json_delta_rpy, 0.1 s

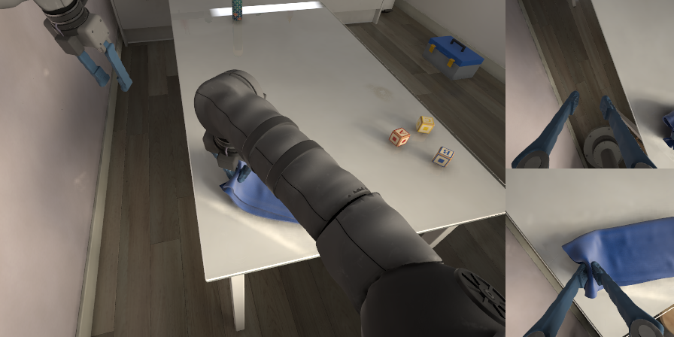R 634 106 798, 27 10 -96, 13 -99 -7, 5. L 684 447 906, 27 4 -96, 13 -99 0, 44. Camera 272 -82 1290, 60 25 -76, 41 -91 2

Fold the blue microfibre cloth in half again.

{"right": {"position": {"x": 1.2, "y": -6.0, "z": 13.8}, "rotation": {"roll": 5.2, "pitch": 0.8, "yaw": 0.0}, "grip": 0.00}}
